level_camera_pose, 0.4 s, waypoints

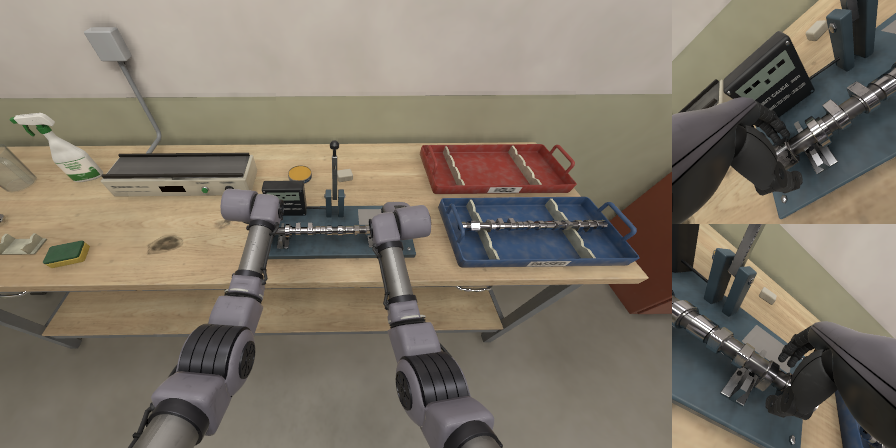R 159 645 505, 2 99 11, -1 -11 99, 52, tips 15 14 124, 23 79 125, 5 81 125, -14 79 121, -35 80 109. L -201 651 497, 2 99 -11, 0 -11 -99, 50, tips 15 -14 124, 23 -79 125, 5 -79 125, -14 -80 121, -35 -80 110. Base. Head 0 51. Camera 700, 0 78 63, 100 0 0
R540661376502599511499489599052t500500500i500500500m500500500r500500500l500500500 L450663374502599489500489401050t500500500i500500500m500500500r500500500l500500500 B500500500 E500500

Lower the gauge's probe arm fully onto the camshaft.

R540645374501599511500489599051t500501500m500498500 L449648374502599489500489401050 E499501
